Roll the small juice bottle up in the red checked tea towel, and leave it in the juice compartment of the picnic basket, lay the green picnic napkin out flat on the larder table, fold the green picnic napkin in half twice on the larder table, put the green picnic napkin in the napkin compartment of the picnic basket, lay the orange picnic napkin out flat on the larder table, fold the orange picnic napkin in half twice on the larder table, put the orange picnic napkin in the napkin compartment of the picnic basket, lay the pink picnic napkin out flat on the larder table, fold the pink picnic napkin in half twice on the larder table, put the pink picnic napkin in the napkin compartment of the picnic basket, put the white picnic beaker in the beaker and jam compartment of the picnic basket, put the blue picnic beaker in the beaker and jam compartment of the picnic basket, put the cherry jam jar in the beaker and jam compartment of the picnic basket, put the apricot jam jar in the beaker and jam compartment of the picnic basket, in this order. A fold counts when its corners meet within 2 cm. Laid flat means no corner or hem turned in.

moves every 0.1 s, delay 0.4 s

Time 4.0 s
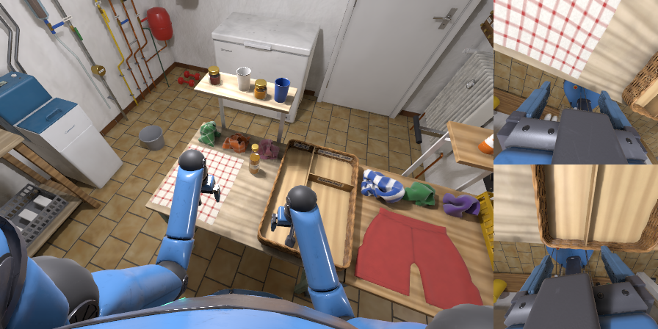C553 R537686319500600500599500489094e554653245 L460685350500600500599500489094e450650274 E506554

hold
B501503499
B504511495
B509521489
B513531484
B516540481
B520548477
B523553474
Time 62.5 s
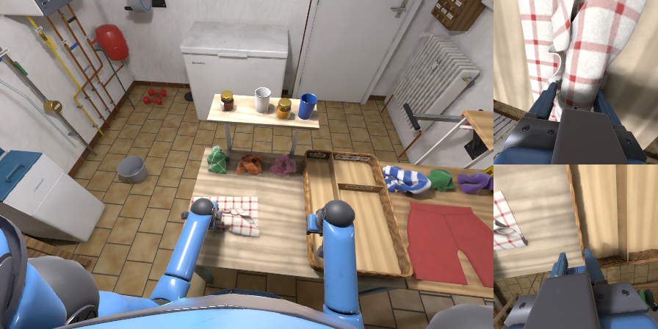C553 R560688317502599513599500488034e554652232 L466723344503597524489524404067e447653253 E506554

L500500500500500500494
L500500500500500500494
hold
L500500500500500500494
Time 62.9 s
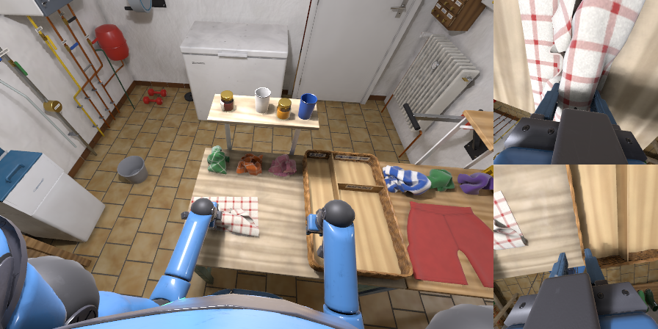C553 R560688317502599513599500488034e554652232 L466723344503597524489524404056e447653253 E506554

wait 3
L500500500498500500500
L500500500495500500500
L500500501492500501500
L500500502489500502500
L501500502486500502500
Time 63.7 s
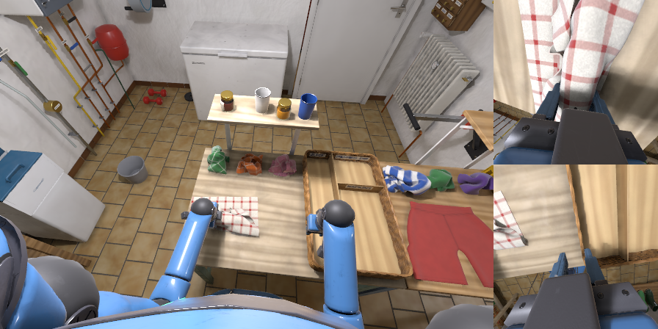C553 R560688317502599513599500488034e554652233 L466723344503597523489523403055e447653254 E506554

L501499501484500501500
L500499501483500501500
L500499501483500502500
L500499501483500502500
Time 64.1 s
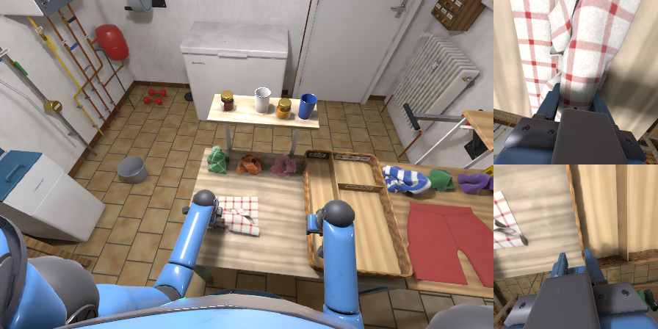C553 R560688317502599513599500488034e554652232 L466723345501600506489506401055e449652264 E506554

L500499501483500502500
L499499501483500502500
L500499501484500502500
L500498502485500502500
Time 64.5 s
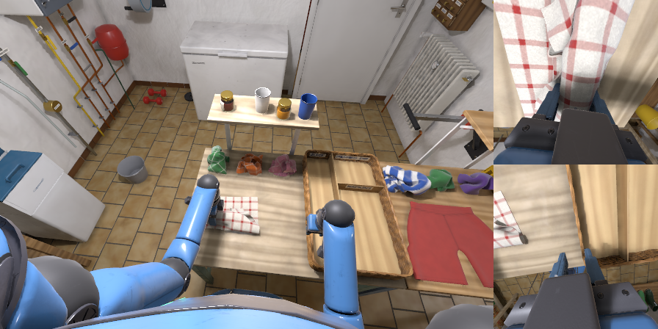C553 R560688317502599513599500488034e554652232 L466723345499599483489483402055e451650276 E506554

L500499501488500501500
L500499500491500501500
L500500499494500501500
hold
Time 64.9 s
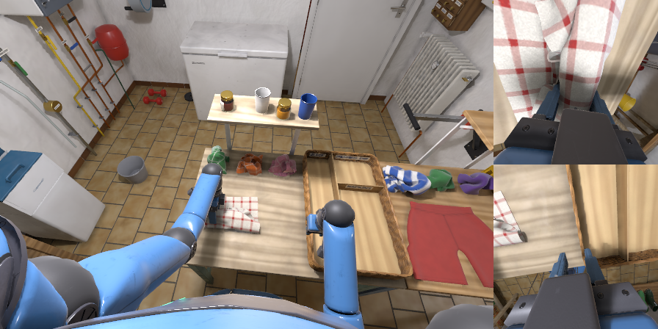C553 R560688317502599513599500488034e554652232 L466723346495590456490456411055e455641298 E506554

hold
hold
hold
hold
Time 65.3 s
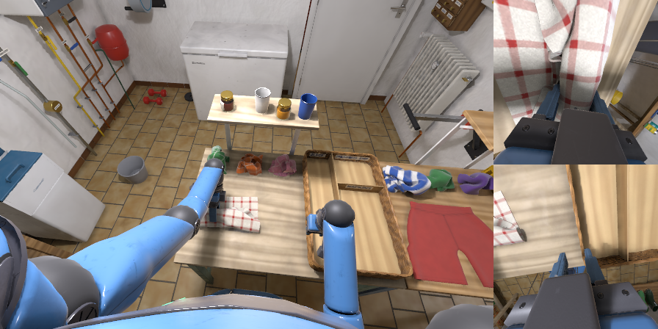C553 R560688317502599513599500488034e554652233 L466722346495585448490448415055e456636306 E506554

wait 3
L499501498501500500500
L499502497503500500500
L500502497506500500500
L499502497509500500500
L499501496512500499500
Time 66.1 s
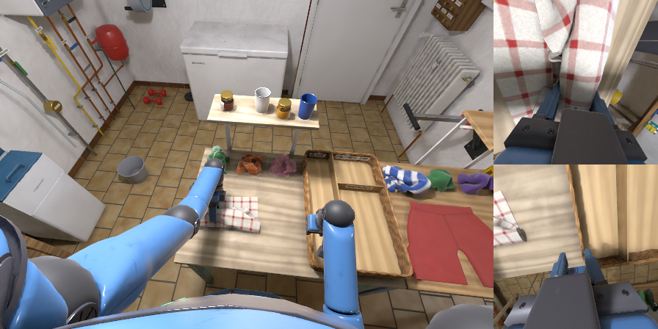C553 R560688317502599513599500488034e554652232 L466722346495585448490448415055e456636306 E506554

L500501495515500499500
L500500495516500499500
L499500495516500498500
L499500496516500498500
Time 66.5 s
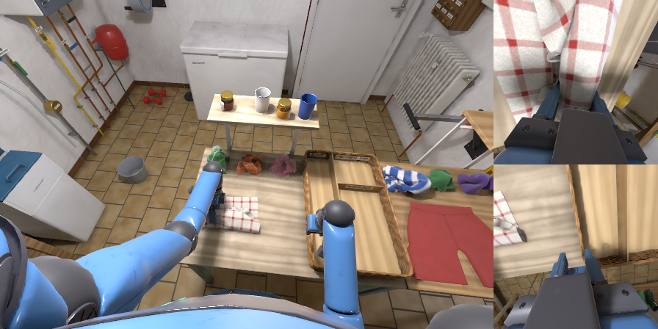C553 R560688317502599513599500488034e554652232 L466723345496592461490461409055e454644293 E506554

L499500496516500499500
L500500496515500499500
L500500496515500498500
L500500496515500498500
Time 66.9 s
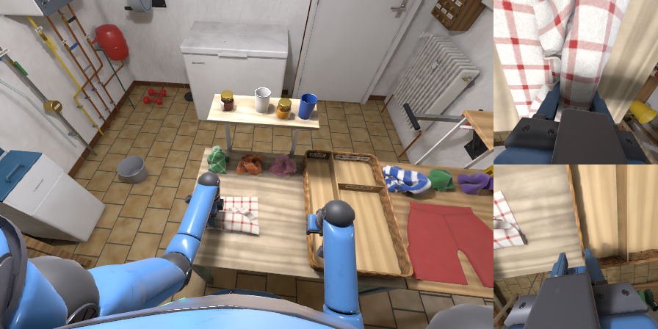C553 R560688317502599513599500488034e554652232 L465723343499599485489485402055e451650274 E506554

L500499495515500499500
L500499495516500499500
L500500495516500498500
L500499495516500498500
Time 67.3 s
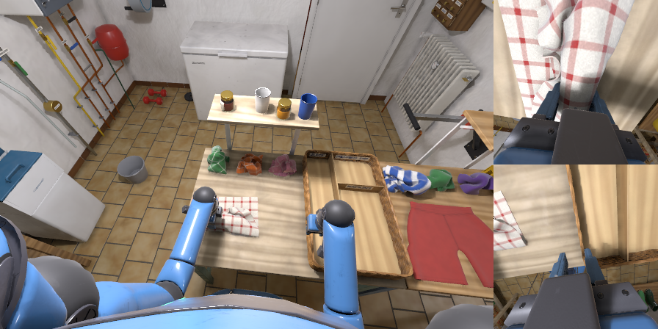C553 R560688317502599513599500488034e554652232 L465723342501600507489507401055e449652262 E506554

L499499495515500499500
L499499496513500499500
L500499497510500499500
L500499498508500499500
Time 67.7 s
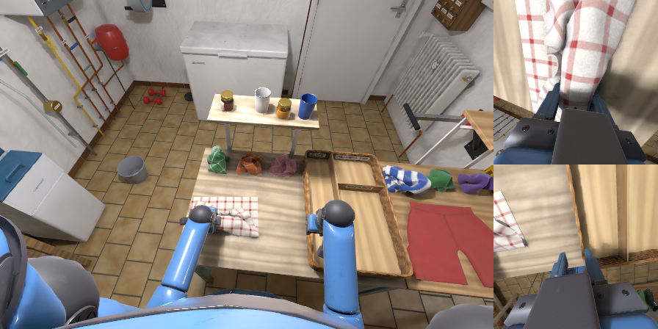C553 R560688317502599513599500488034e554652232 L465723340504595531490532406055e445652247 E506554

hold
L500500499502500500500
hold
hold
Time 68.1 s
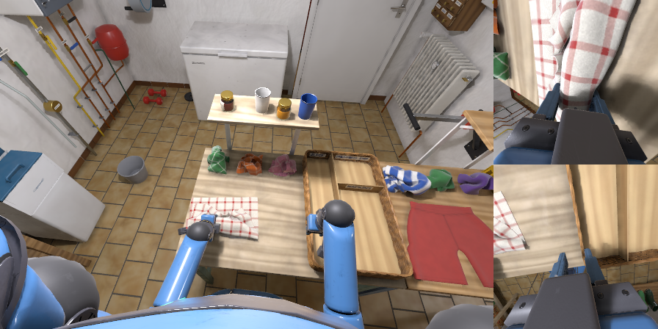C553 R560688317502599513599500488034e554652232 L465722339506587549491549413055e443651236 E506554

hold
hold
hold
hold
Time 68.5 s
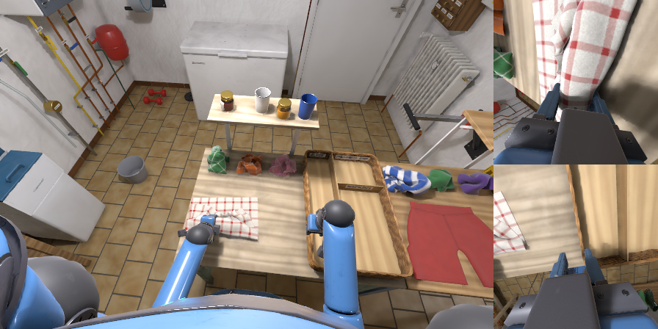C553 R560688317502599513599500488034e554652232 L465722338506586551491551415055e442650234 E506554

L500500500500500500523
hold
hold
hold
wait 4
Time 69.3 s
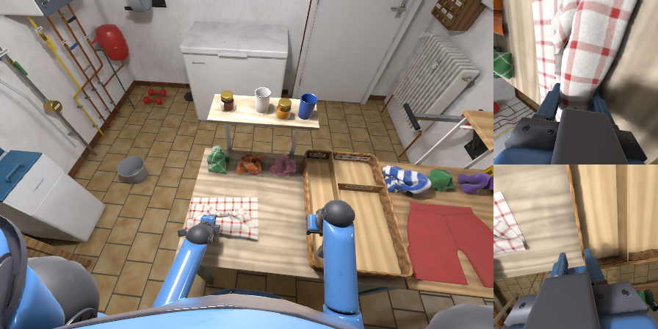C553 R560688317502599513599500488034e554652232 L465722338506586551491551415059e442650234 E506554

hold
L499505497
L499504496
L499500494
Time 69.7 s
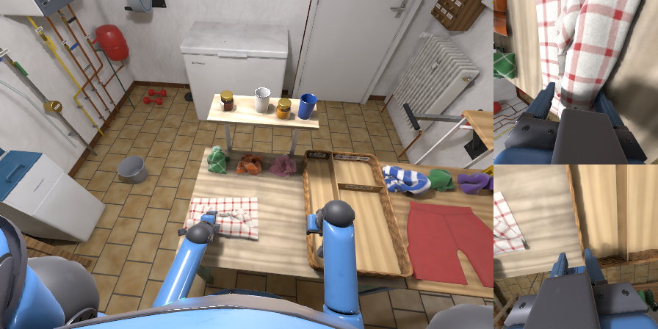C553 R560688317502599513599500488034e554652233 L465721339506585552491552415077e442650234 E506554

L498496493499500500500
L498491494496500500500
L499489496492500501500
L500490499489500501500
L500493501486500502500
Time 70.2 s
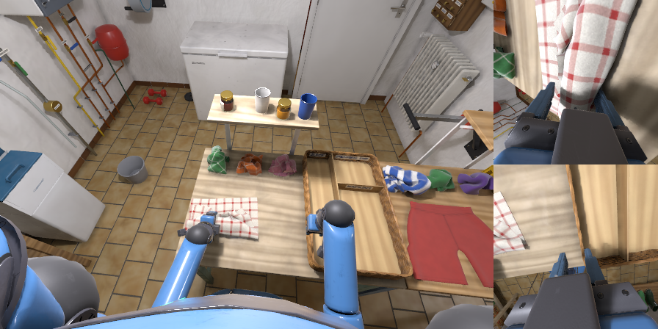C553 R560688317502599513599500488034e554652232 L465721338506586551491551415078e441650233 E506554

L501496502484500502500
L501498502483500501500
L500498502483500501500
L500499502483500502500
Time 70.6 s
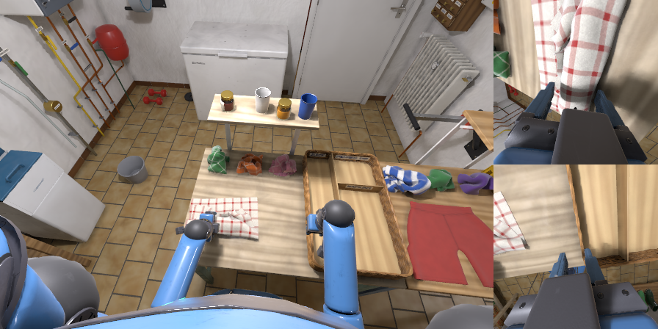C553 R560688317502599513599500488034e554652233 L465717336505591541490542410078e443650235 E506554

L500499502484500502500
L501499502484500502500
L501500503484500502500
L500501503484500502500
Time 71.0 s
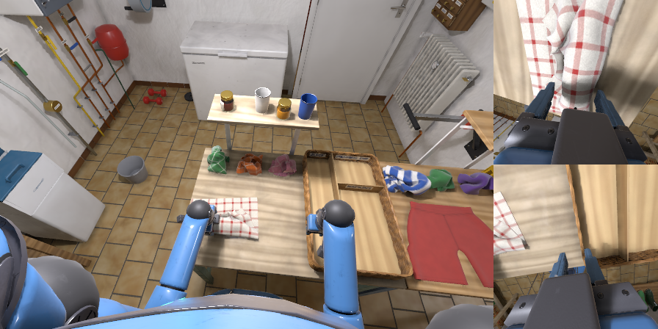C553 R560688317502599513599500488034e554652232 L465716337503598518489518402078e446652248 E506554

L500501502483500502500
L500501501483500501500
L500502501484500501500
L500503500485500502500
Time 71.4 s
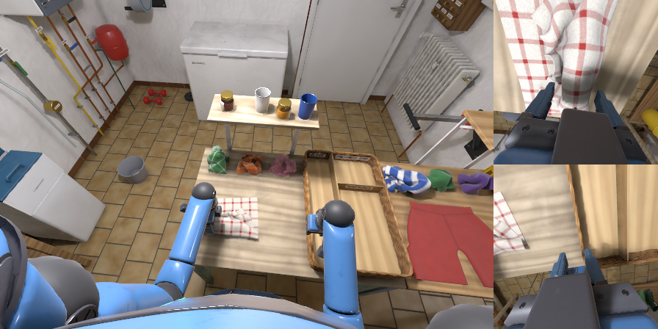C553 R560688317502599513599500488034e554652232 L465716338499600493489493401078e449652264 E506554

L499504498487500502500
L499506497489500501500
L499508496493500500500
L499510495497500500500
